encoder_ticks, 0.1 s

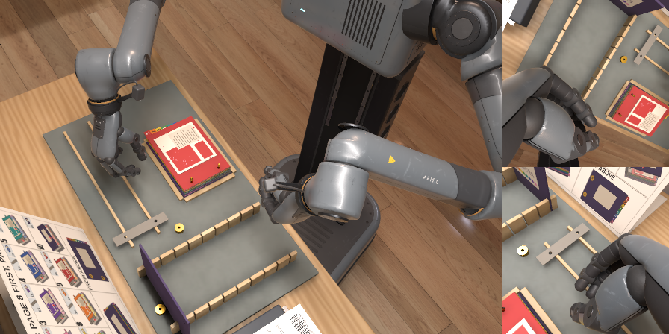R joints 11 52 -24 115 61 -72 40, 491 -204 93, -39 35 -85, 92 14 -36, 14, tips 17 31 123, 25 62 124, 6 62 124, -13 40 67. L joints 30 57 -23 125 99 -91 111, 432 85 257, -50 -79 -36, -34 -20 92, 5, tips 17 -36 124, 24 -58 124, 6 -58 124, -14 -58 121. Torso joints 730. Camera 903 357 1091, -47 -31 -83, -63 77 6
2173,2642,1778,3356,2739,1224,2501,14,17,31,123,25,62,124,6,62,124,-13,40,67,2387,2699,1782,3465,3173,1008,3313,5,17,-36,124,24,-58,124,6,-58,124,-14,-58,121,730

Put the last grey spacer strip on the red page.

2205,2628,1749,3330,2738,1250,2412,15,17,31,123,25,63,124,6,62,124,-13,40,66,2387,2699,1782,3465,3173,1008,3313,5,17,-36,123,24,-57,124,6,-58,125,-14,-58,121,730
